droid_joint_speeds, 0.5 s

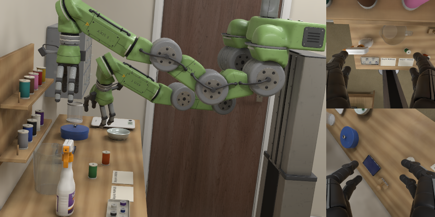R joints -16 18 64 36 82 153 -15, 604 -177 191, 12 -50 -86, -64 62 -45, 86, tips 18 -52 147, 18 50 148, -18 50 148, -18 -50 148. L joints 0 74 34 9 108 161 -162, 681 198 345, 0 0 -100, 0 -100 0, 126, tips 18 74 147, 18 -74 147, -18 -74 147, -18 74 147. Torso joints 762. Camera 513 1652 645, -9 -97 -22, -99 7 9

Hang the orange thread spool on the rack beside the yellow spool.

[-0.23, -0.55, 0.19, 0.34, -0.09, -0.36, -0.20, 0.36, 0.000, 0.010, -0.001, 0.000, -0.005, -0.001, 0.000, -0.005, -0.001, 0.000, 0.005, -0.001, 0.00, 0.00, -0.01, 0.00, 0.00, 0.00, 0.00, 0.00, 0.000, 0.000, 0.000, 0.000, 0.000, 0.000, 0.000, 0.000, 0.000, 0.000, 0.000, 0.000, 0.000]
